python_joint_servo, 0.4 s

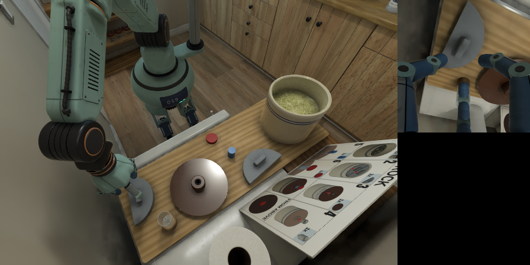R joints 31 32 84 5 57 -118, 471 -290 135, 0 0 -100, 9 100 0, 50, tips 0 -35 147, 28 16 146, -28 16 146. Torso joints 278. Base. Camera 732 -158 647, -52 20 -83, 46 88 -8
arm.servo_j([0.545, 0.560, 1.472, 0.080, 0.994, -2.066])
arm.gripper.move(0.050)
arm.move_thumb(0.000, -0.035, 0.147)
arm.move_index(0.028, 0.016, 0.146)
arm.move_middle(-0.028, 0.016, 0.146)
torso.move(0.278)
base.move(0.000, 0.000, 0.000)

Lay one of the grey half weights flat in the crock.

arm.servo_j([0.541, 0.569, 1.480, 0.080, 0.977, -2.064])
arm.gripper.move(0.056)
arm.move_thumb(0.000, -0.036, 0.146)
arm.move_index(0.031, 0.018, 0.147)
arm.move_middle(-0.031, 0.018, 0.147)
